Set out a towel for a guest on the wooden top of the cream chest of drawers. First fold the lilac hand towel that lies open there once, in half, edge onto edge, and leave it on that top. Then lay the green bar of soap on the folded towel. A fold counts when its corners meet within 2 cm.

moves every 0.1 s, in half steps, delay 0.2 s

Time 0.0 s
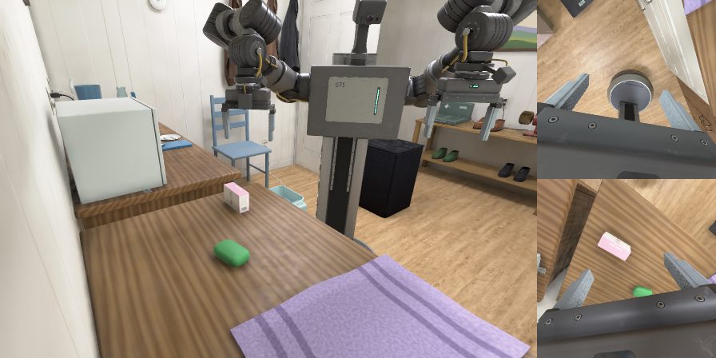C523 R485553442500600500598500483110e464480499 L607543414500600500402500517110e651469460

hold
R500504500 L500504500
R500518500e500518500 L500518500e500518500
R500536500e500536500 L500534500e500536500
R500550500e500550500 L500550500e501550498
R500556500e498552499 L500558500e505552496
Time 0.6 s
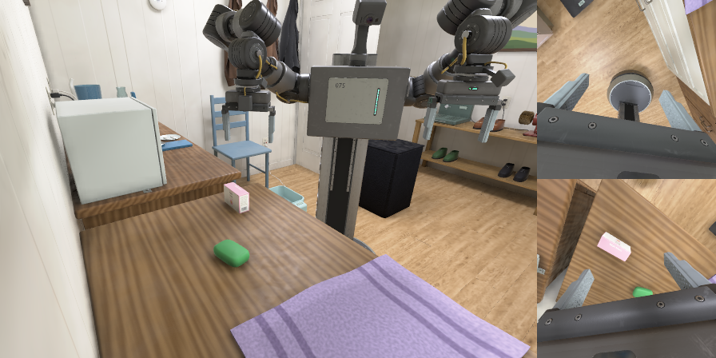C523 R485556442500600500598500483110e464483499 L607547414500600500402500517110e651472460

R500552500e498550499 L500554500e502550497
R500548500e500548500 L500548500e501546498
R500542500e500544500 L500542500e499542502
R502538501e502542501 L501538503e499542502
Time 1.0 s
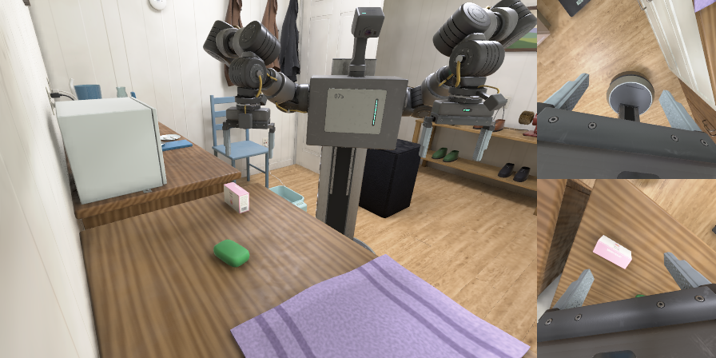C523 R485567442500600500598500483110e463493498 L607558414500600500402500517110e651482460

R500526500e503534502 L499526502e496534507
hold
hold
L502498501
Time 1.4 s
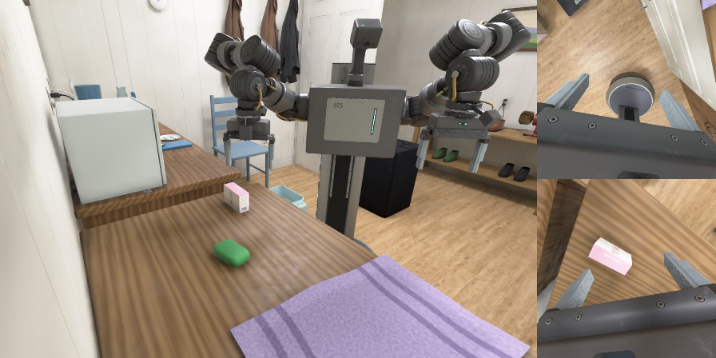C523 R485573441500600500598500483110e464500499 L607564414500600500402500517110e650489461

hold
hold
hold
hold
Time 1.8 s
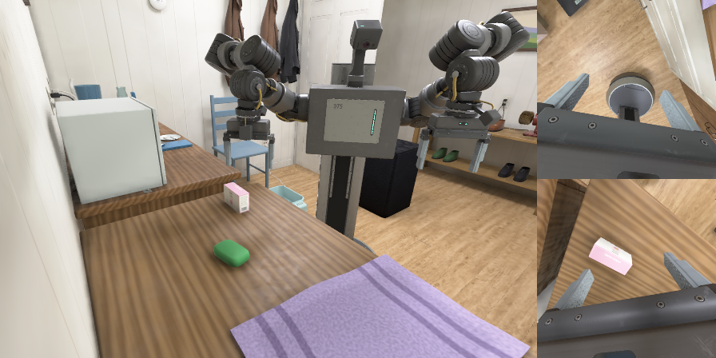C523 R485572441500600500598500483110e464500499 L607563414500600500402500517110e651489460

R498496503498496499500
R495492504497490501500
R491486504496482500500
R487480506494476499500
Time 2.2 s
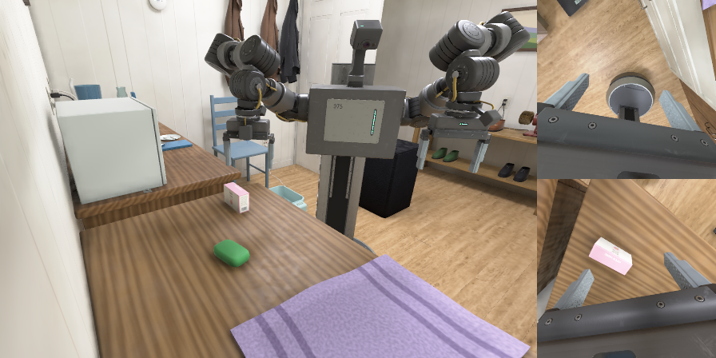C523 R485572442500600499599500486110e463499500 L607563414500600500402500517110e651489460

R483474509491470499500e487478534
R479470513490462501500e487472541
R479466516490456501500e486472547
R477462519487450502500e480476553
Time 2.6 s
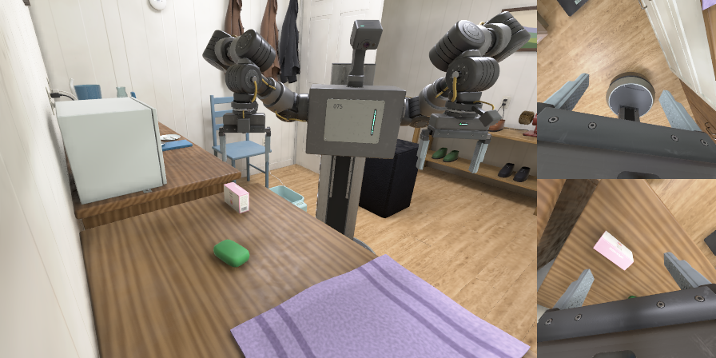C523 R482567443501600494600500506110e461496506 L607563414500600500402500517110e651489460

R476460521485446503500e478476561
R476460525484440504500e475478566
R478460529484434504500e475480571
R481460533481430505500e474484575
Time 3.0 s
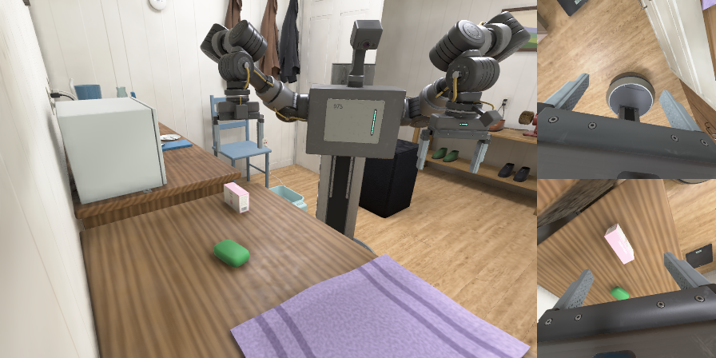C523 R477559448503599485591504542110e456491518 L607563414500600500402500517110e651489460

R481462536480426507500e473490582
R487464539478422510500e474494584
R490466541475420511500e474500584
R496470542472416512500e473506586
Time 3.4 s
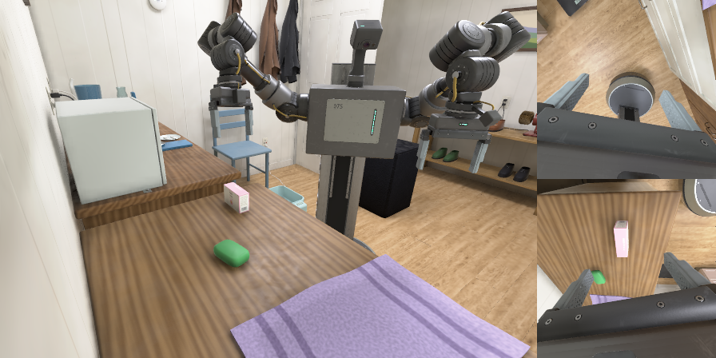C523 R474552455509596474558516580110e451488534 L607563414500600500402500517110e651489460

R502474543471414513500e473514586 L500500500
R509478545469412517500e475520583
R514480543467412517500e475526578
R520482542464412518500e474532575
